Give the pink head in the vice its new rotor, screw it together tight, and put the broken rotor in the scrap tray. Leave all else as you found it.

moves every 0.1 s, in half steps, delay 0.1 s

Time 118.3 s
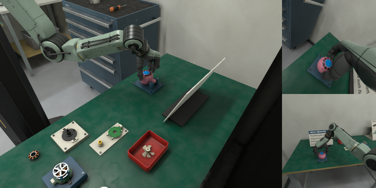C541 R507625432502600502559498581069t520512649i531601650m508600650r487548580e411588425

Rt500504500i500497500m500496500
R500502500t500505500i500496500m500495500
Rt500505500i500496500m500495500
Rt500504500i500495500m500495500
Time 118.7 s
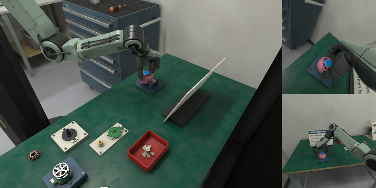C541 R507626432502600502559498581062t520515649i531597650m508596650r487548580e411588425

Rt500499500i500495500m500495500
Ri500495500m500495500
Rt500506499i500498499m500497499
Rt501518498i499494499m500494498r500500497
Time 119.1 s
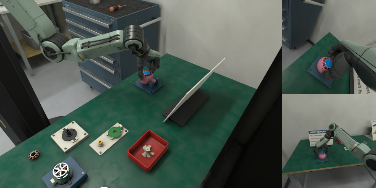C541 R507626433502600502559498581059t519515649i531593650m508592650r487548580e411588425

Rt502528495i499489498m500489497r500500496
Rt502529495i499487498m500487497
Rt502529494i499485497m499485496r500500496
Ri499485498
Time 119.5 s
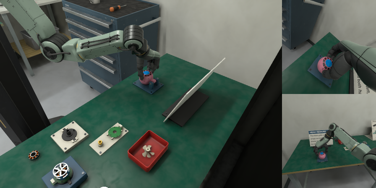C541 R507626432502600502559498581054t519519648i531593650m508592650r487548576e411588425

Rr500500497
Rt503529494m500485496r500501497
hold
R500500500500512500500r500501497
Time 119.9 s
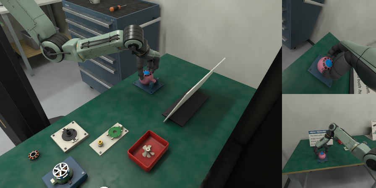C541 R507625432502600502559498581054t519519648i531592650m508592650r487549572e411588425

R500500500500530500500
R500502500500548500500r500501498
R498502501500564500500
R500502500497570499500r500502499
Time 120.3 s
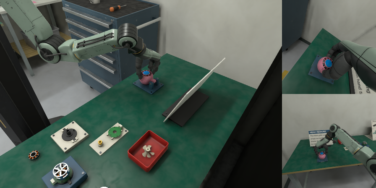C541 R506625432502600501575498566054t520519649i531592650m508592650r487550569e406590427

R500502500497570499500
R500502500500568500500
R500502500500566500500
R500500500498562501500
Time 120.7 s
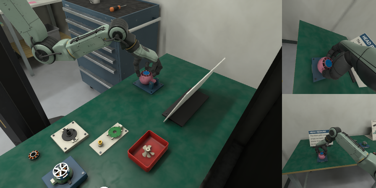C541 R505626432502600500599498512054t520519649i531592650m508592650r487552568e396595432

R500500500498552501500
R501500502497548499500
R500500500498546501500
R500500500498546501500
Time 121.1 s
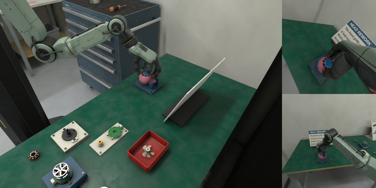C541 R504626433502600499596498471054t519519648i532592650m508592650r487552568e394595436

R500500500498546501500
R500500500500540500500
R499500498500532500500
R499500498498526501500t506529494
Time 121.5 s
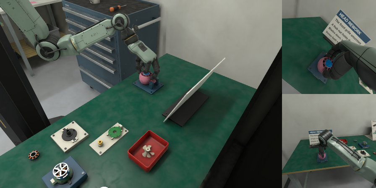C541 R504626433502600498582498442054t517519648i532592650m508592650r487552568e396595439

R500500500499524503500
R500500500501520502500
R499500498500510500500t508529494i497486497
hold
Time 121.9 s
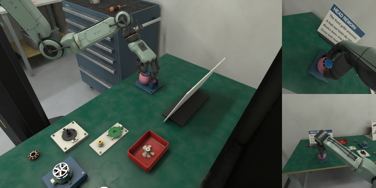C541 R504626434501600498573498431053t515519648i532591650m509592650r487552568e399593441

Rt511529495i497487498
Rt511528495
Rt505514498i499494499m499493498
Rt499500500i500500499m500500501
R499500498500502500500i500501500m500501500
Rt499500500
R500500500501500502500t500500499i500501501m500501500
R500500500t500499500i500501500m500502500
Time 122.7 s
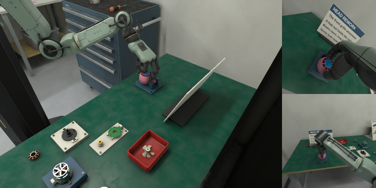C541 R504626434501600498572498431057t515517648i532593650m509594650r487552568e399593441

R500486500500498500500t501495500i500505500m500505500r500499501
R500466500t503493501i499508500m500508500r500498505
R496444500500494500500t503492500i499510500m500509500r500499506
R489428501500486500500t503492500i499510500m499510500r500499507
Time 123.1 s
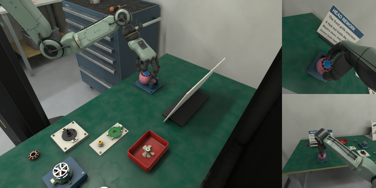C541 R504622433501600498573498432067t516512648i532598650m509599650r487550570e400593441

R471422501500478500500t502491500i500510500m499510500r500499506
R451424501501474502500t501490500i500510500m500511500r500499505
R440434502501474502500t501489500i500510500m500511500r500499503
R438448503500476500500t501489500i499509500m500511500
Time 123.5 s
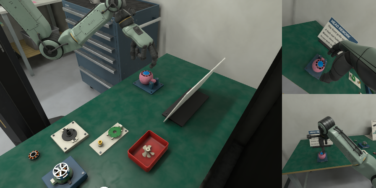C541 R497605433502600498583498444092t519501649i531612650m508612650r487549578e399594440

R443464503499480503500t501490499i499509499m500510499
R452472503499484503500t500494499i500506499
R464480501501488502500m500503500
R474486502501490502500i500501500
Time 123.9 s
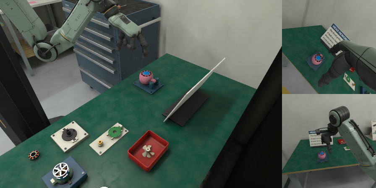C541 R485596434502600498590497457115t520488648i531624649m508625650r487548580e393596439

R485492501
hold
R500500500501500502500
hold
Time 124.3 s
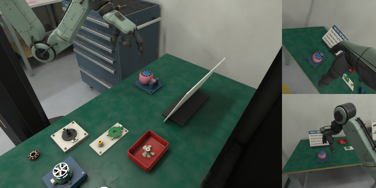C541 R481594434502600498592497461115t519487647i531625649m508626650r487548580e392596438

hold
hold
hold
hold
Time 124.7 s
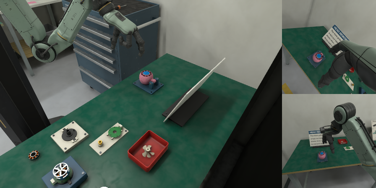C541 R481594434501600498592498461115t519487647i531625649m508626650r487548580e392596438

hold
hold
hold
hold
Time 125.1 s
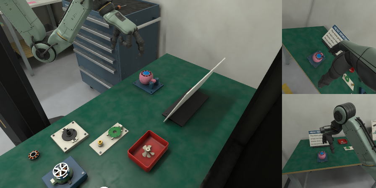C541 R481594434501600498592498461115t519487647i531625649m508626650r487548580e392596438

hold
hold
hold
hold
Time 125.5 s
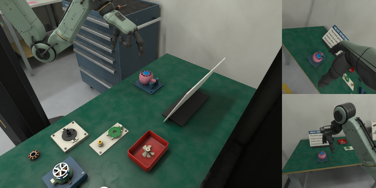C541 R481594434501600498592498461115t519487647i531625649m508626650r487548580e392596438

done
